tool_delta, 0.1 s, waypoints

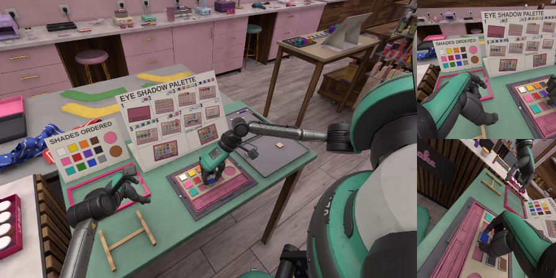R 29 627 495, 0 100 0, -87 0 -49, 11, tips 15 29 125, 15 66 126, 6 44 66, -10 41 59, -21 41 54. L -189 551 392, 46 82 34, 60 0 -80, 45, tips 15 -6 124, 15 -87 126, 6 -44 74, -10 -40 66, -22 -39 59. Base. Camera 658, 2 66 75, 100 -3 0

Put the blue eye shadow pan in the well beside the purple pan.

R499500500500500492489t500507498i500493498m500500501r500500501l500500500 L500500501500499500501t500500500i500500500m500500500r500500499l500500500
